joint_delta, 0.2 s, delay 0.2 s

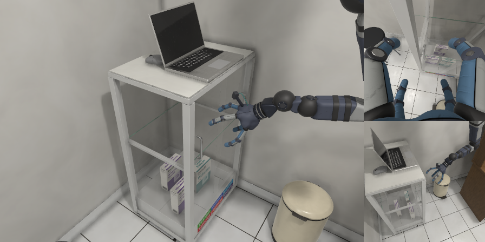R joints -58 -31 122 4 -41 135, 181 258 889, 45 62 -64, 31 -78 -54, 130, tips 0 -73 147, 73 0 147, 0 73 147, -73 0 147. Torso joints 459. Base. Camera -618 547 1494, 81 -12 -57, -16 -99 -2

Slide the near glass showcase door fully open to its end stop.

R459537358532616517475t500510500i482500500m500482500r518500500 B500500500
